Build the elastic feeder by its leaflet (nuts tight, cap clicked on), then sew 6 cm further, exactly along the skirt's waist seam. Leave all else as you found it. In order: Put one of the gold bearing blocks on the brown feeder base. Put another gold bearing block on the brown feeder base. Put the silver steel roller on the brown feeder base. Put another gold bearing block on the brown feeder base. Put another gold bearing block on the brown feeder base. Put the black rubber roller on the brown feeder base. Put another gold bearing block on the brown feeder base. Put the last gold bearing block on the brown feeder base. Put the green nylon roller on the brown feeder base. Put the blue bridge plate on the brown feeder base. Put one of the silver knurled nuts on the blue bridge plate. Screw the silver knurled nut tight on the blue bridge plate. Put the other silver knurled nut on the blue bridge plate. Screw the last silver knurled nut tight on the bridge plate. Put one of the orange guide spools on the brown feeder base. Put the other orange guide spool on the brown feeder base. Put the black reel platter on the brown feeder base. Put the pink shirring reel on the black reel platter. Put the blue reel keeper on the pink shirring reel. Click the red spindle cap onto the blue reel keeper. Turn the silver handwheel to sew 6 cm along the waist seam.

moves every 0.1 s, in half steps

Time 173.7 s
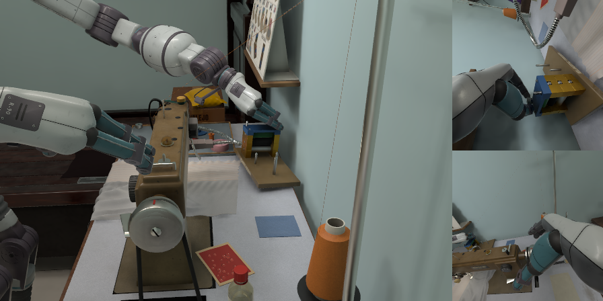C524 R454557385514571569598500480119t521486652i530630654m506630655e329581382 L533604532575564514474510596006t521461653i524423654m509446588e400548619

L500500487m500500496
L501500485m500500496
L503500482
L503500482i502522491m500500496
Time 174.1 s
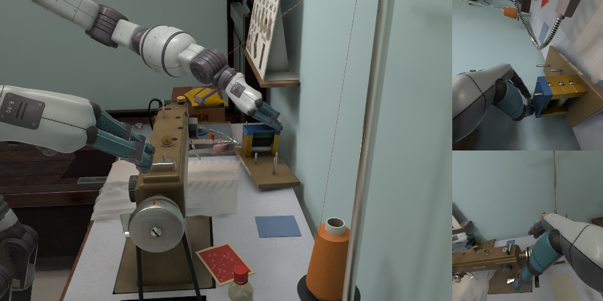C524 R454557385514571569598500480119t521486652i530630654m506630655e330581382 L533604531575564514473510596008t520464653i526427654m509446583e401549618

L503500482
L504500482i503519493m500499497
hold
L503500484t507467489i503516494m500499498
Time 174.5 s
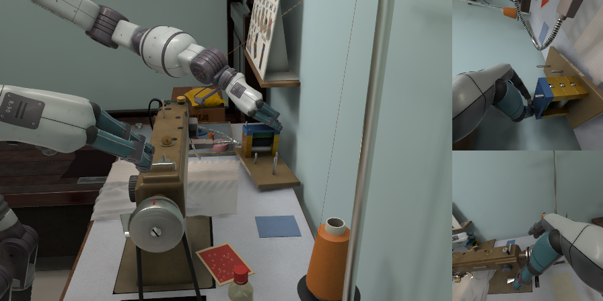C524 R454557385514571569598500480119t521486652i530630654m506630655e330581382 L534604530575564515473509596009t519467653i525429653m509445580e401549617

hold
L503502484
Lt505467490i503520492
L504500480
L505498477
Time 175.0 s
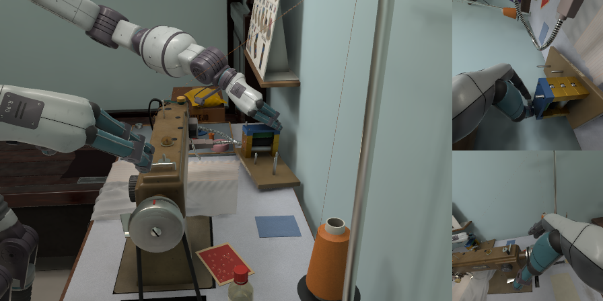C524 R454557385514571569598500480119t521486652i530630654m506630655e329581382 L534604529575564515473509596010t519468654i526431653m509444578e401549617

L504498475
L506496473
L505496471
L507496470
